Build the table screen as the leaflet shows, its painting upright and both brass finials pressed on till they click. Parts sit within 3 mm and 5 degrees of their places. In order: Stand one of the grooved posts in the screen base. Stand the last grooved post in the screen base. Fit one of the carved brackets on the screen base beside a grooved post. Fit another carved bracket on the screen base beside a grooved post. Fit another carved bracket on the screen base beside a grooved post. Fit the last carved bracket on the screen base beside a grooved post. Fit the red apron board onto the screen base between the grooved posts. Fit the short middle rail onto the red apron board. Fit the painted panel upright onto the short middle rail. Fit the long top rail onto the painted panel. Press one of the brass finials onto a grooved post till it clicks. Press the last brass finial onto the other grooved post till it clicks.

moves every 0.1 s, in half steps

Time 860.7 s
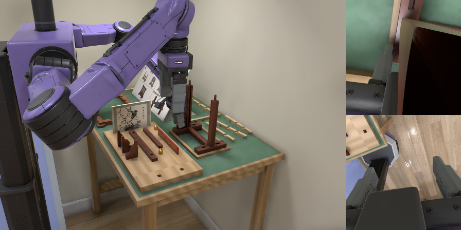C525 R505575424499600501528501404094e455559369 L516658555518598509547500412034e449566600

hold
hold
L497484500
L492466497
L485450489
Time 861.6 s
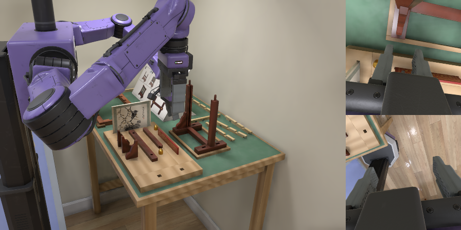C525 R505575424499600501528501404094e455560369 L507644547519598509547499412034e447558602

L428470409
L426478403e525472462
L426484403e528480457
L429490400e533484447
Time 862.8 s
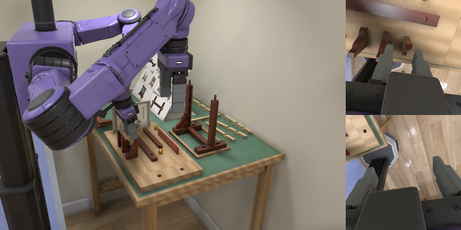C525 R505576424499600501528501404094e455559369 L469642496519598510547500412034e463549567

L475540469e511526461
L488532486
L493516495498502501500
hold
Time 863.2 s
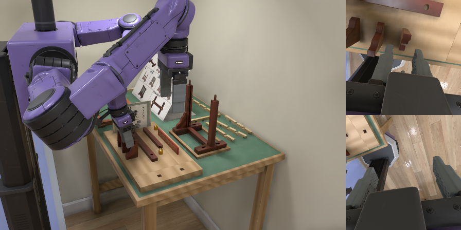C525 R505576424499600501528501404094e455559369 L466647493518598509546500411034e464552562

hold
L500500500
hold
L501512502
L500528500
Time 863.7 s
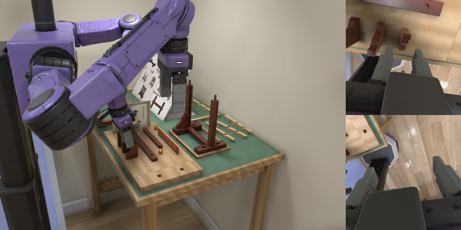C525 R505576424499600501528501404094e455560369 L466647493518598509546500411034e464553562

L500544500
L500550500e505534490
L501548502e504534489
L500540500e503530492
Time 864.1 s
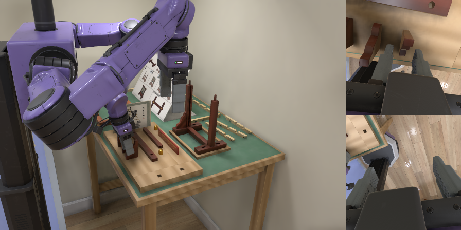C525 R505575424499600501528501404094e455559369 L467656493518598509546500411034e465558560

L500524500e501518492
L499510498e500508494
Le500504500
hold
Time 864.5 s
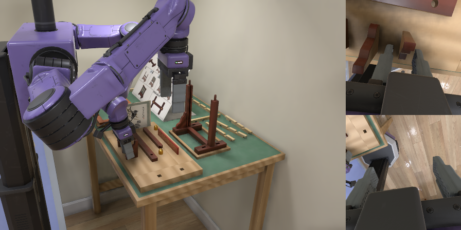C525 R505575424499600501528501404094e455559369 L467659493518598509546500411034e465560559

hold
L500500503500500500466
hold
hold
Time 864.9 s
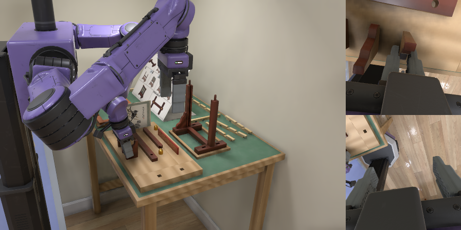C525 R505576424499600501528501404094e455559369 L467659493518598509546500411011e465560559

hold
L500498500
L500484500
L500464500
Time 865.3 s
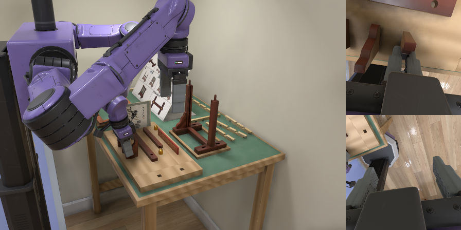C525 R505576424499600501528501404094e455559369 L467657493518598509546500411011e465560560

L508450503
L522448507e495470518
L550458515e494480529
L577466521e495494537
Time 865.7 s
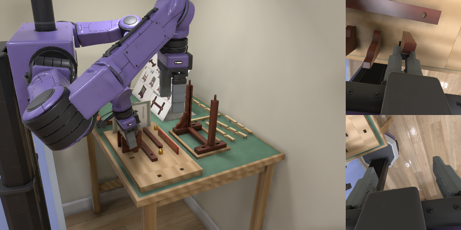C525 R505576424499600501528501404094e455560369 L472649495518598509546500411011e465554563

L600476529e495504537
L615482535e495510537
L624488538e495514531
L626490538e497518521
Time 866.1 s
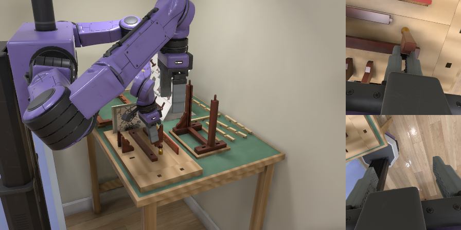C525 R505576424499600501528501404094e455560369 L493646501517598509546500411011e464556569

L625492537e501524507
L625496537e501528502
L624506535e504532489
L624516532e507540475
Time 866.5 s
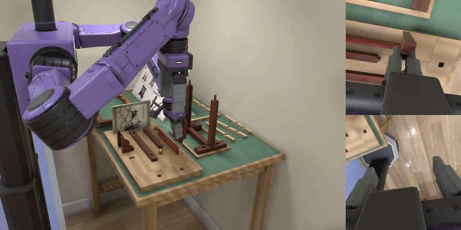C525 R505576424499600501528501404094e455560369 L516646507517598509546500411011e464561570

L614522527e508546461
L602524522e504548459
L578522519
L554520514
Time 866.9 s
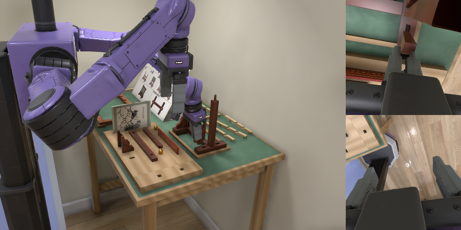C525 R505576424499600501528501404094e455559369 L533650512517598509546500411011e465569563

L529514509
hold
L503502500
hold
hold
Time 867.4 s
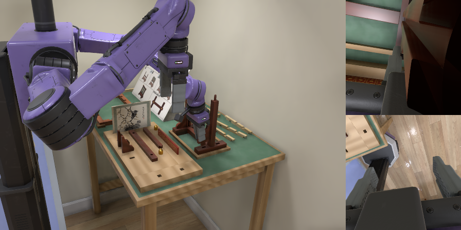C525 R505576424499600501528501404094e455560369 L536651512518598509546500411011e465571560

hold
L503500500
L507502502
L507506502
L504512499
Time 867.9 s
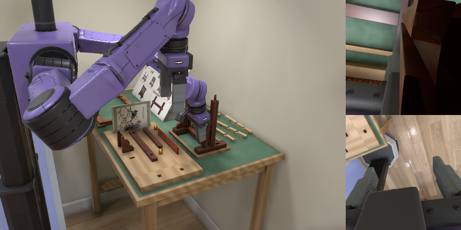C525 R505576424499600501528501404094e455560369 L536652513518598509546500411011e465572559

L502514499
L500514500
L500512503
L501512502
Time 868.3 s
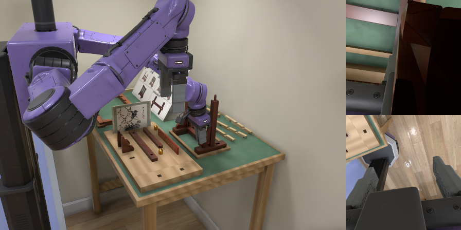C525 R505575424499600501528501404094e455560369 L537654512518598509546500411011e465573558

L501516502
L501500502500500500500
hold
hold
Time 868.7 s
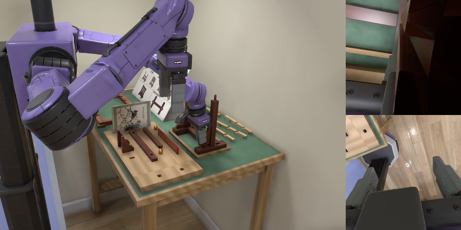C525 R505576424499600501528501404094e455560369 L537654512519598509546500411011e465572558

hold
hold
hold
hold
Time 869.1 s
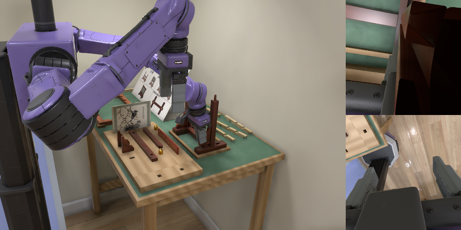C525 R505575424499600501528501404094e455560369 L537654513519598509546500411011e465573558

L498498501
L497496503
hold
L498500501
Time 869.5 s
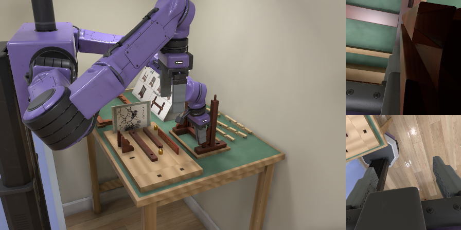C525 R505576424499600501528501404094e455560369 L537653513519598509546500411011e465572559

L500506500
L500510500
L500512500
L498514501
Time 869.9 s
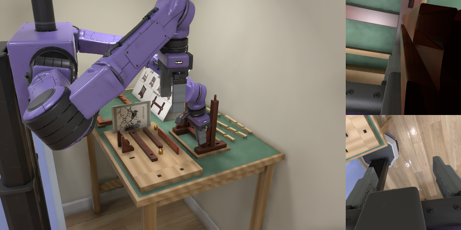C525 R505576424499600501528501404094e455560369 L537655513519598509546500411011e465573559

L500514500
L500512500498498501500
L499510498
L499510498
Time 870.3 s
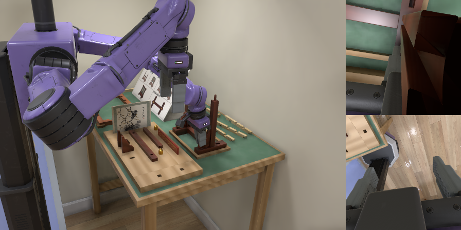C525 R505576424499600501528501404094e455560369 L537657513518598509547499412011e465574558

hold
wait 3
L500500500500500500500
hold
hold
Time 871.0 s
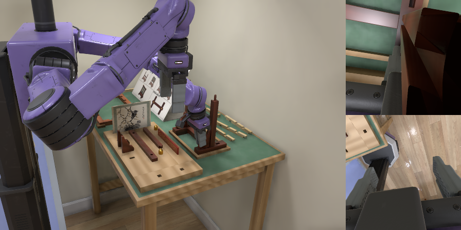C525 R505576424499600501528501404094e455560369 L537657513518598509547500412011e465574557

hold
L500500500500500500523
hold
hold
hold
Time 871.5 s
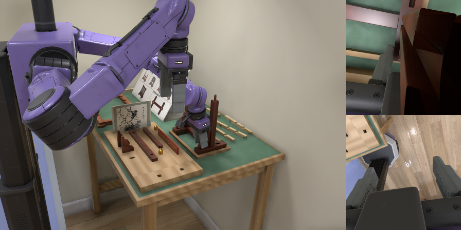C525 R505576424499600501528501404094e455560369 L537657513518598509547500412034e465574557

L499492498
L493472498
L485450498500504500500
L469430498500512500500
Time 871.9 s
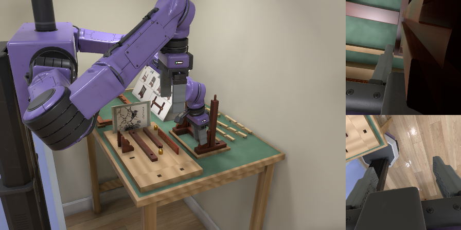C525 R505576424499600501528501404094e455560369 L535652512519598509545499411034e465571559

L453424501500526500500e496444565
L437430507502546499500e484446585
L427442514502564499500e477458595
L422454518502578496500e469470599
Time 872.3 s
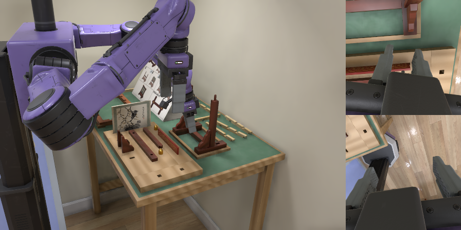C525 R505576424499600501528501404094e455559369 L524640514522597503517500401034e463561573

L419464520500582497500e464482595
L419472520500586497500e458494592
L416476520500586497500e453502589
L415480521499586496500e449510584
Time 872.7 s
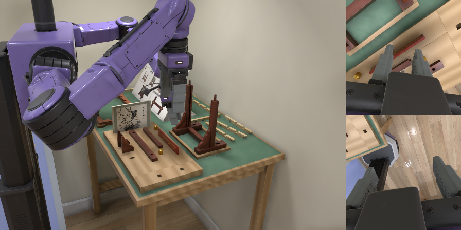C525 R505576424499600501528501404094e455560369 L509634517524597491465500406034e456559590

L413480523497586497500e444510581
L413482525497586497500e440514577
L413484528499586498500e439516570
L414488530497586500500e436520564
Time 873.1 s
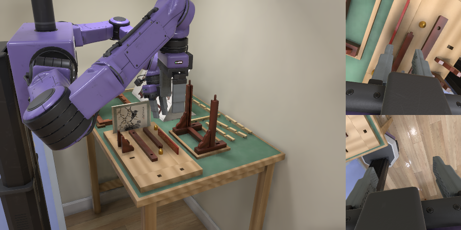C525 R505575424499600501528501404094e455560369 L493631522518596478422500438034e445561605

L416490534497586500500e435520557
L417490536496586498500e433520554
L417488538494586500500e435514547
L415490540496586501500e438510541
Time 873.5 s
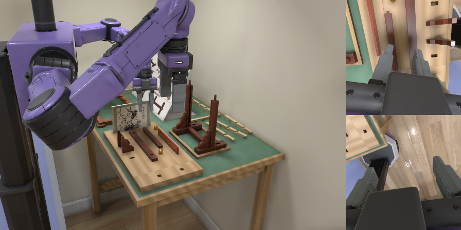C525 R505576424499600501528501404094e455560369 L478629529505595470401500486034e433564615

L415490543496586501500e440510534
L412490540496586501500e444508527
L408488538497580503500e447504525
L404490533497566503500e445502522
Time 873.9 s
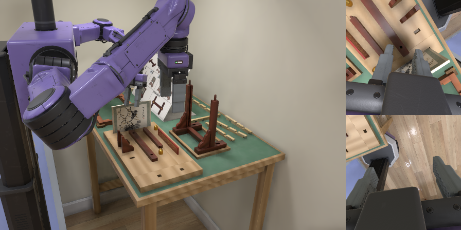C525 R505576424499600501528501404094e455559369 L462627536489594469407501536034e422565621

L407492528498550504500
L426492519500530503500
L448496511500516503500
L473498505
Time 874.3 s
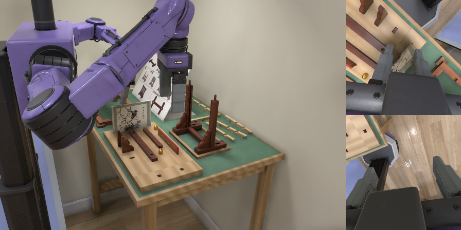C525 R505575424499600501528501404094e455559369 L450625540482594471415500552034e413565624

hold
hold
hold
hold
B500500498
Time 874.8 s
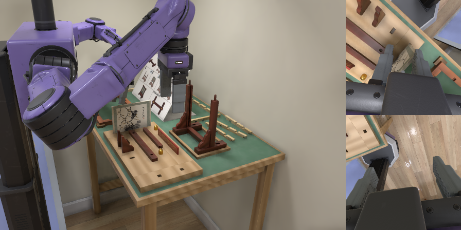C525 R505576424499600501528501404094e455559369 L450625540482594471415499553034e413565624

B500500489
B500500475
R500500497 B499500460
R499500496 B499500448
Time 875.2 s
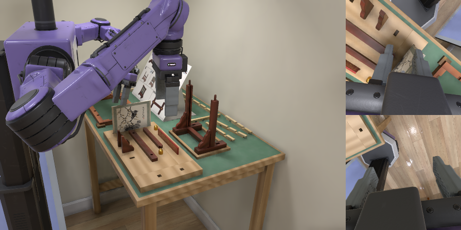C525 R500575417499600500522500402094e446559365 L453625536480594472419500558034e421565623

R498500494 B499500438
L500500497 B499500431
B499500427
B500500426
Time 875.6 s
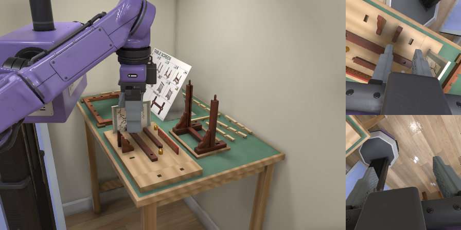C525 R483575396500600501502501400094e420560357 L460625523475594477432499573034e447565614

B500500429
B499500434
B499500443
B500500454
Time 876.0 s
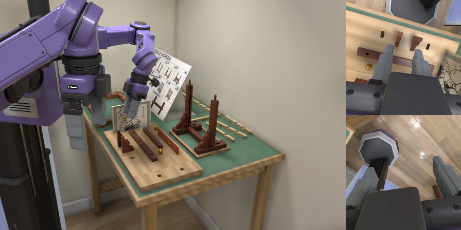C525 R462576380500600501482501402094e393560354 L465625509471594483448499585034e470565601

B500500467
R503500503 B500500481
hold
R503500503 L500500503
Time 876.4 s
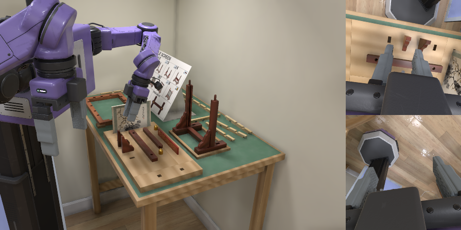C525 R455576376500600501476501403094e384560354 L466625504470594485454499589034e477565596

hold
hold
hold
hold
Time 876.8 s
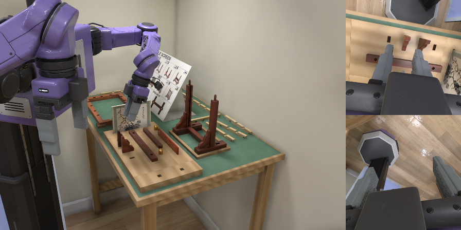C525 R455576376500600501476501403094e384559354 L466625505470594485453499588034e477565596

L496514501
L494534502
L491558505
L491572505
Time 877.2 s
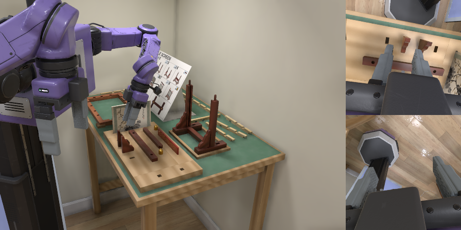C525 R455576377500600501476501403094e384559354 L465632505469594485453499588034e477567596

L488574508
L487568509
L488568508e493532501
L492570507e494536500
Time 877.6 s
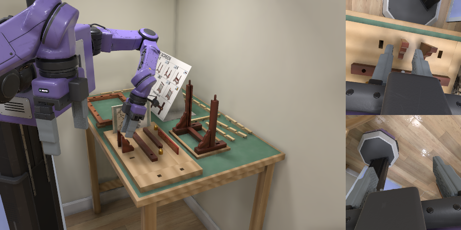C525 R455576377500600501476501403094e384559354 L463646506469594485453499589034e476572596

L497564503
L500550503
L501528502
L500512500
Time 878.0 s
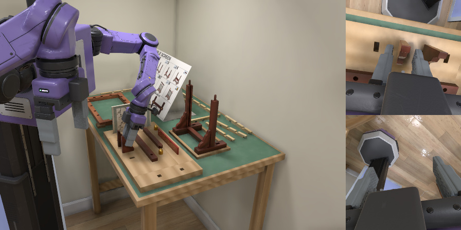C525 R455576377500600501476501403094e384560354 L463654507469594485453499588034e476577595

hold
hold
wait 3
L500502500
L500504500
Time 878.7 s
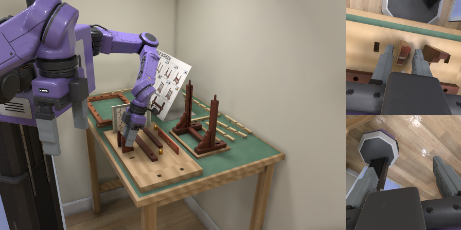C525 R455576377500600501476501403094e384560354 L463654507470594485453499588034e476577595

hold
hold
hold
L500500500500500500466
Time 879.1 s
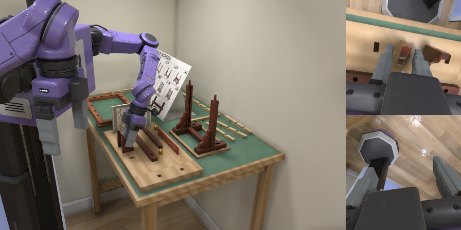C525 R455576377500600501476501403094e384560354 L463654507470594485453499588034e476577595

hold
hold
hold
L500498500
L500482500
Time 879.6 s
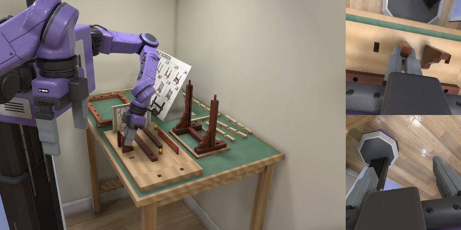C525 R455576377500600501476501403094e384560354 L463654507470594485453499588011e476577595

L502466499
L507460502
L515464508
L537472521
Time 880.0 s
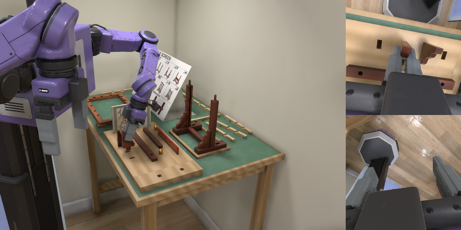C525 R455576376500600501476501403094e384560354 L464648507470594484453500588011e476574596

L559476534
L584478544
L600476551
L611478554e483488514
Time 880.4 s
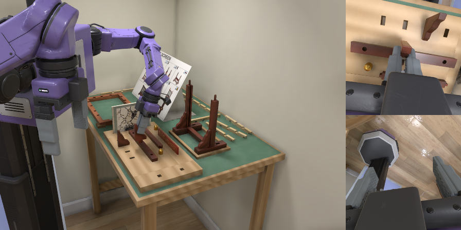C525 R455576377500600501476501403094e384560354 L477644514469594484453500588011e472570600

L614480554
L617484555
L617486555
L619488550
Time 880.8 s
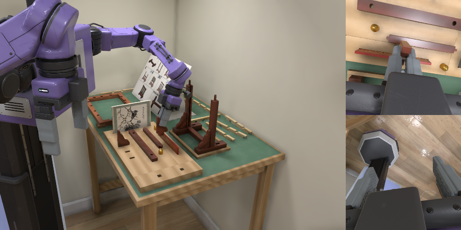C525 R455576377500600501476501403094e384560354 L498641524469594484453499588011e472568601

L619492545
L624494538e533504468
L625498534e541510456
L627506524
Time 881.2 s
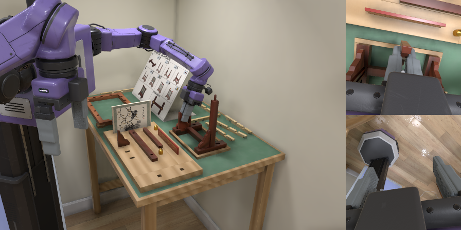C525 R455576377500600501476501403094e384560354 L520639532469594484453499588011e477568595

L627512514
L625524500
L619530484
L602532464
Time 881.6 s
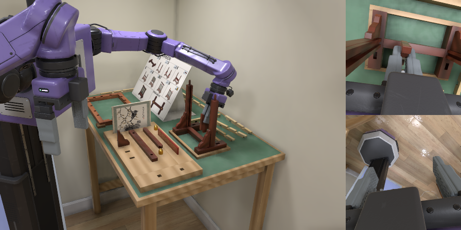C525 R455576377500600501476501403094e384560354 L543642533468593484453499589011e489571579

L580526451
L550520451
L525514459
L509510474
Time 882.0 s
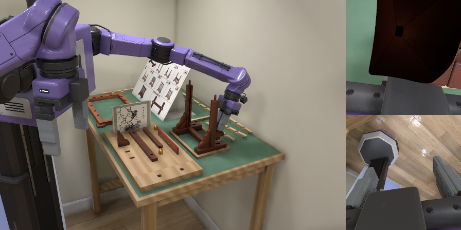C525 R455576376500600501476501403094e384559354 L554646525469594484453499588011e495574561

hold
hold
hold
hold
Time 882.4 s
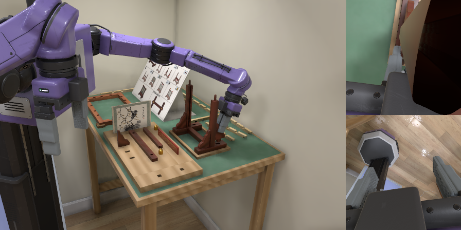C525 R455576377500600501476501403094e384559354 L555647523470594485453499588011e495575559

hold
L497502500
L494504500
L496508501e497510505
L498510501
